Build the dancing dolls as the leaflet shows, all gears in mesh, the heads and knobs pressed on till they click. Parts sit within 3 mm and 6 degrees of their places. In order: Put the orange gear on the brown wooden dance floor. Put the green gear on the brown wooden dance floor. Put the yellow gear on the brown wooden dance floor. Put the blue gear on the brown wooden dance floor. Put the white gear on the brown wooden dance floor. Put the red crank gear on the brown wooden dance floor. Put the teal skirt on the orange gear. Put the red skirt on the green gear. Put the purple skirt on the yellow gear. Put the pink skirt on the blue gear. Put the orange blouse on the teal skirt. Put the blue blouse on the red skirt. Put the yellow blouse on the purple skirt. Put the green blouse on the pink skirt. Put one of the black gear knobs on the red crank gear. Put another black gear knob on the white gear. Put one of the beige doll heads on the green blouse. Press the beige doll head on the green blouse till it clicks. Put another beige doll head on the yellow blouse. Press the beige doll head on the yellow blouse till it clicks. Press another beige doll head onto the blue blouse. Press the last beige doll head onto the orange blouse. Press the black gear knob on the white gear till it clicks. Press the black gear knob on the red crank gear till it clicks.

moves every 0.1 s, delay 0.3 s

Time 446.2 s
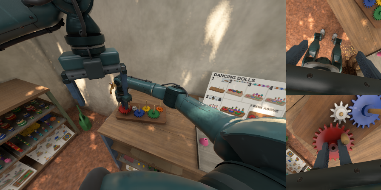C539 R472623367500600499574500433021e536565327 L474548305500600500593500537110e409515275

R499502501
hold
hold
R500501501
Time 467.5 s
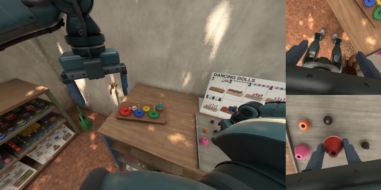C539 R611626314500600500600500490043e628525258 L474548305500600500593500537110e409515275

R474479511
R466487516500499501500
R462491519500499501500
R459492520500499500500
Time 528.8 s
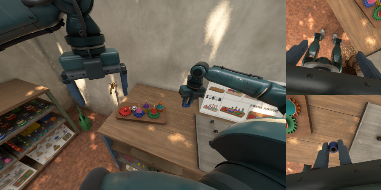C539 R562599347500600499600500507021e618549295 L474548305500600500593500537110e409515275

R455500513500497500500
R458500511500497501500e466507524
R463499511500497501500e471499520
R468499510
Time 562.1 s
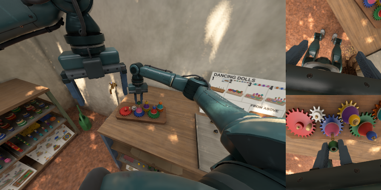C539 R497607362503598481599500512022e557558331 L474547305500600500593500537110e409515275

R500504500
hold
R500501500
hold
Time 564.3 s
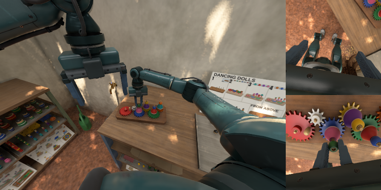C539 R497613362503598481599500512022e557561330 L474547305500600500593500537110e409515275

R500504500e500498500
R501503500
hold
R500501500
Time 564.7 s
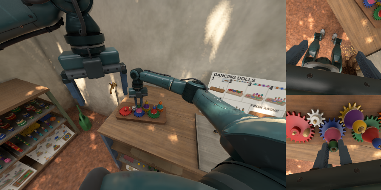C539 R496615362503598481599500512022e557561330 L474547305500600500593500537110e409515275

hold
hold
hold
R500500500500500500515
R500500500500500500512
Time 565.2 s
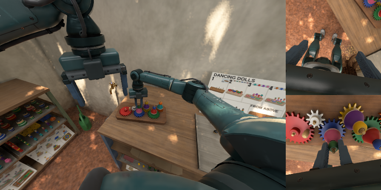C539 R497616362503598481599500512022e557561330 L474548305500600500593500537110e409515275

hold
hold
hold
hold
R500496499
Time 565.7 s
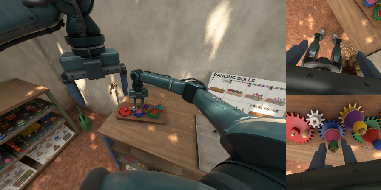C539 R497617362503598481599500512034e557561330 L474548305500600500593500537110e409515275

R500492499
R500486500
R501481500
R501477500
R502476500
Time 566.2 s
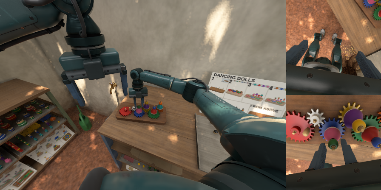C539 R497614362503598481599500512034e557561330 L474548305500600500593500537110e409515275

R507481498
R514488496
R523495492
R531500489500501500500
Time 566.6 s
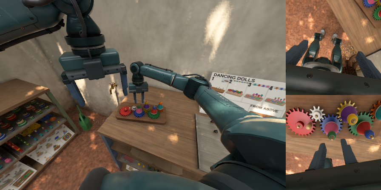C539 R498604361503598481599500512034e559556331 L474548305500600500593500537110e409515275

R538502488501502500500
R543503487501502500500e545498488
R546502486501502500500
R549500485501502500500
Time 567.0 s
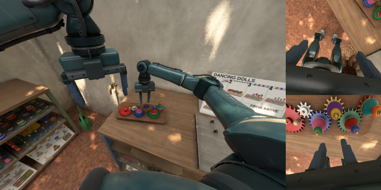C539 R511603357502598482599500511034e573557328 L474548305500600500593500537110e409515275

R550500485501503499500
R550500486501503499500
R550500486501503500500
R549500487501503500500
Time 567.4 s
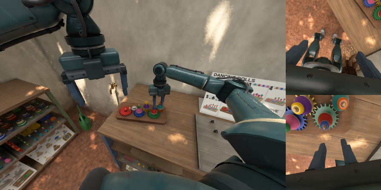C539 R531603351502599484600499507034e593555319 L474548305500600500593500537110e409515275

R548501486501504500500
R546501484501504500500
R546501484502503500500
R546502484502503500500
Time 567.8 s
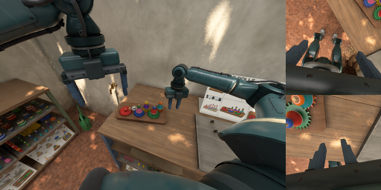C539 R552604344501599486600499502034e610551305 L474548305500600500593500537110e409515275

R548503484502504500500
R548503483502504500500
R547503482502504499500e516480458
R546504482502504499500
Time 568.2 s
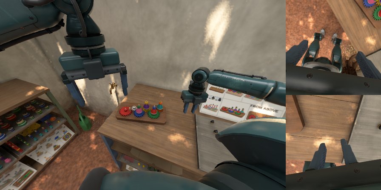C539 R570604338500599489600499498034e620545292 L474548305500600500593500537110e409515275

R546505483502504500500
R547506482502504500500
R547507480502504500500e503485463
R548507479502503500500
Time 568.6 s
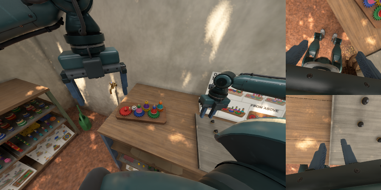C539 R592605329500600493600499491034e628533270 L474547305500600500593500537110e409515275

R546507479502503500500
R543508479501503500500
R542508479501503499500
R541508478502503499500
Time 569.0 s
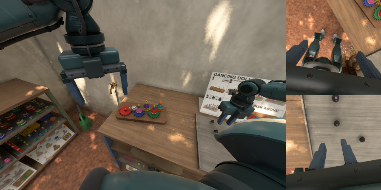C539 R612609320499600496599500486034e628526254 L474547305500600500593500537110e409515275

R542508478502503500500e498499478
R543508479501503500500
R543508479501503500500
R541507479
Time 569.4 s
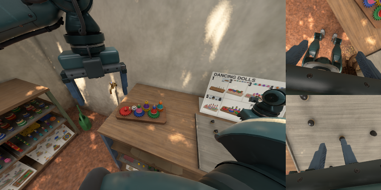C539 R630612310500600498598500482034e627524244 L474547305500600500593500537110e409515275

R538508481501501499500
R534510484501501499500
R527517488
R519523491
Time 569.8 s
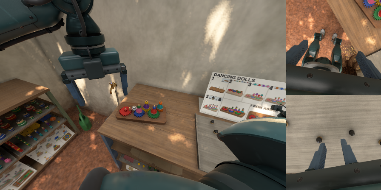C539 R647616301500600499598500479034e626526239 L474547305500600500593500537110e409515275

R512526495
R506525498
R502522500
R501519500
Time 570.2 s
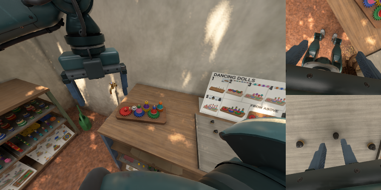C539 R656625297500600500598500478034e627530240 L474547305500600500593500537110e409515275

R500516500e502510505
R500514500
R500510500
R500507501
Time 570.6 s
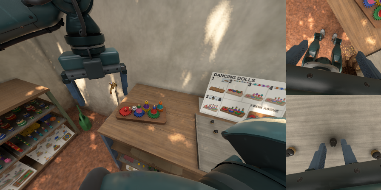C539 R657633297500600500598500478034e628533243 L474547305500600500593500537110e409515275

hold
hold
R500500500500500500492
hold
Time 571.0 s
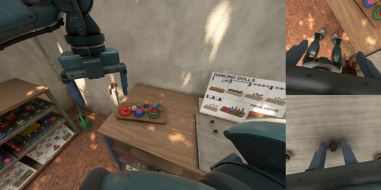C539 R657637297500600500598500478034e629536245 L474547305500600500593500537110e409515275

R500500500500500500492
R500500500500500500492
R500500500500500500492
R500500500500500500492
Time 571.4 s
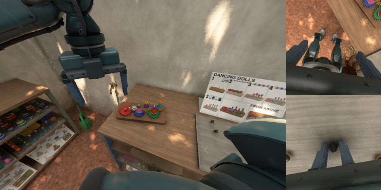C539 R657637297500600500598500478023e629536245 L474547305500600500593500537110e409515275

hold
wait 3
R500496500
R500492500
R500485500500499500500
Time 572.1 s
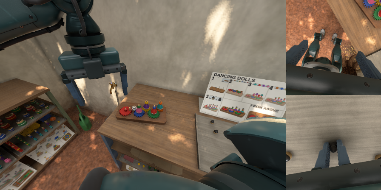C539 R657637297500600500598500478017e629536245 L474547305500600500593500537110e409515275

R500478500500498500500
R496471502500498500500
R491468503500497500500
R483471507500496500500
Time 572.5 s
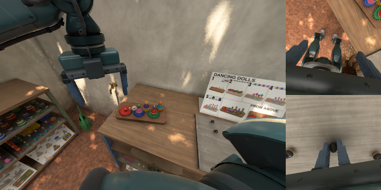C539 R657632297500600500598500479017e628534243 L474547305500600500593500537110e409515275

R476477510499496501500
R467484515499495501500
R460487519500494500500
R457488521500494500500e501497506
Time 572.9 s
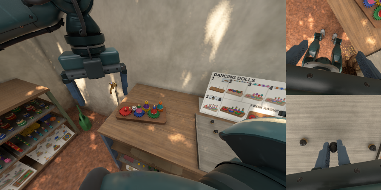C539 R650618300500600500599500485017e627527239 L474547305500600500593500537110e409515275

R455487522500494501500
R455488522500493501500
R455489521500493500500
R455489520500493500500
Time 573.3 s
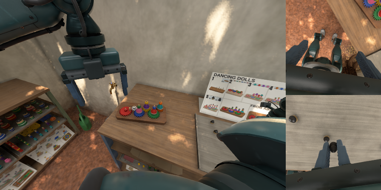C539 R632613309500600500600500493017e627525242 L474548305500600500593500537110e409515275

R454490518500492501500
R454491518500492501500
R456492519500492500500
R455493520500492500500e501515531
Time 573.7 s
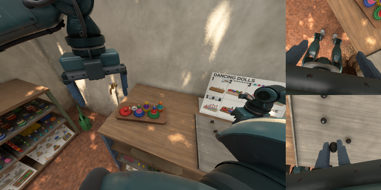C539 R613608318500600499600500505017e628526250 L474548305500600500593500537110e409515275

R454494519500491500500
R454495519500491500500
R455496518500491501500
R454496517500491501500
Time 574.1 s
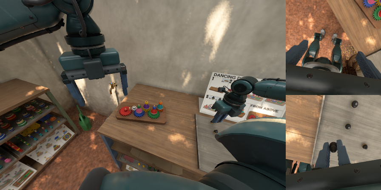C539 R593604327500600499598500517017e628531263 L474547305500600500593500537110e409515275

R454495517500492500500
R453497517501492500500
R452499516501491501500
R452500514500491500500
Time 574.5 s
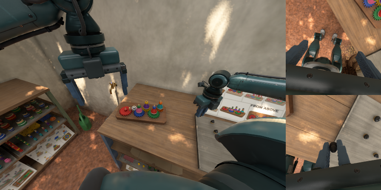C539 R574602334500600499595500530017e625539281 L474547305500600500593500537110e409515275

R451501513500492500500e472519542
R451502514500492500500
R452502515500492500500
R451502514500492501500
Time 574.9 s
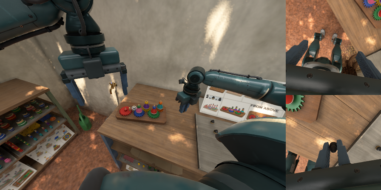C539 R553602341500600500591500542017e615548300 L474547305500600500593500537110e409515275

R451500514501492501500
R450498514501492500500e457507530
R450497515500492500500
R451498515500493500500
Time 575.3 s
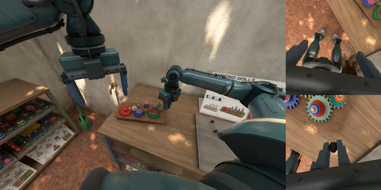C539 R535603347500600499586501551017e604554312 L474548305500600500593500537110e409515275

R451499515501493500500
R451499515501494500500
R451499515500494501500
R453500515500494501500
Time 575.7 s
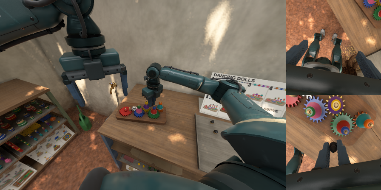C539 R511603354501600499579500561017e579558326 L474548305500600500593500537110e409515275

R453501515501495501500
R457501513501496500500
R461500512501497500500
R467501511501497501500
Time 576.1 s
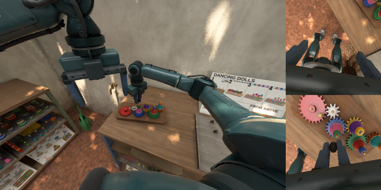C539 R493602360500600499574501567017e563558330 L474548305500600500593500537110e409515275

R473503509
R481508506
R487512503
R494514501e493502499
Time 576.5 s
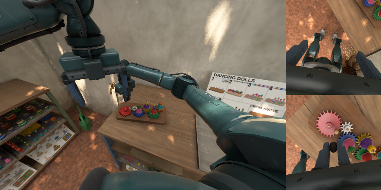C539 R476603366500600499571500571017e541556330 L474548305500600500593500537110e409515275

R498513501
R501512501500500500500
R501512501
R500512501
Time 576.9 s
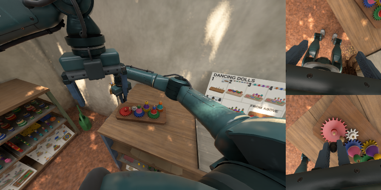C539 R472608367500600500571500571017e537556330 L474548305500600500593500537110e409515275

R500512501
R500511500
R501511500
R501511500
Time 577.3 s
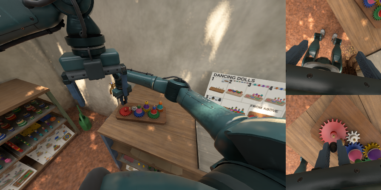C539 R472614367500600500570500571017e537559329 L474548305500600500593500537110e409515275

R500511500
R500511500
R500511500
R500510500
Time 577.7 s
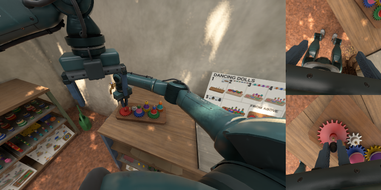C539 R472618367500600500571500571017e537561329 L474548305500600500593500537110e409515275

R500507500
hold
hold
R500500500
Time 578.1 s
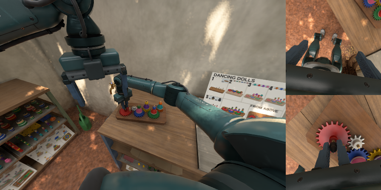C539 R472623367500600500571500571017e536563328 L474548305500600500593500537110e409515275

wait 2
R500501500
R500503500
R500504500
R499504500
R500504500
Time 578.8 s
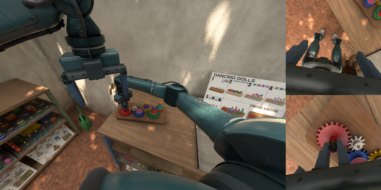C539 R472623367500600500571500571017e536564328 L474548305500600500593500537110e409515275

R500504500
hold
hold
R500501500
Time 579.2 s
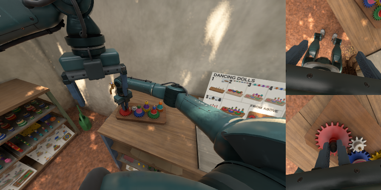C539 R472625367500600500571500571017e536564327 L474548305500600500593500537110e409515275

hold
hold
hold
R500501500
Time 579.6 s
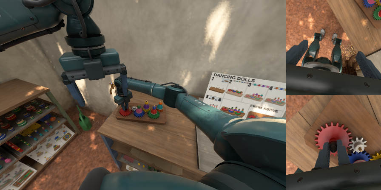C539 R472625367500600500571500571017e536564327 L474548305500600500593500537110e409515275

R501502500
R501503500
R501504500
R500505500
R501506500
hold
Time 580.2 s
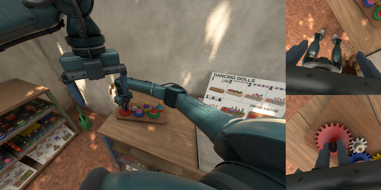C539 R472626367500600500570500571017e536565327 L474548305500600500593500537110e409515275

R501507500
hold
hold
R501505500
R501504500
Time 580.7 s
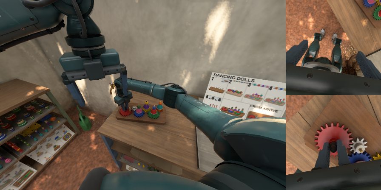C539 R472626368500600500570500571017e535565328 L474548305500600500593500537110e409515275

R500501500
R500499500
R500497500
R500496500
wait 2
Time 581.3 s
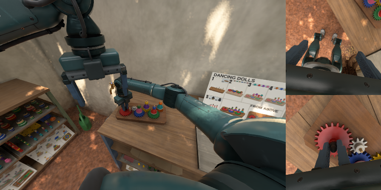C539 R472626367500600500570500571017e536565327 L474548305500600500593500537110e409515274

R500497500500500500517
hold
hold
hold
